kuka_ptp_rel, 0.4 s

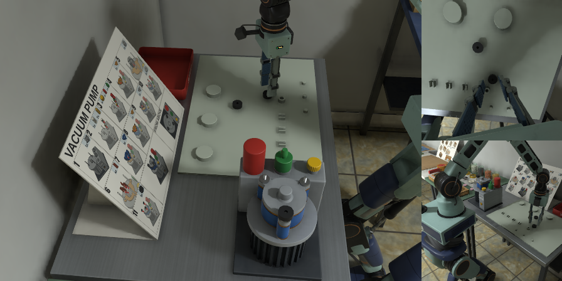R joints 18 40 -31 107 30 42 -78, 377 -322 59, 0 1 -100, 19 -98 -1, 39. Torso joints 351. Base. Camera 602 641 873, -4 -68 -73, -100 9 -2

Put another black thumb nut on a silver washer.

PTP_REL {A1 1.53, A2 2.42, A3 1.94, A4 -0.10, A5 1.44, A6 -2.47, A7 -1.16}
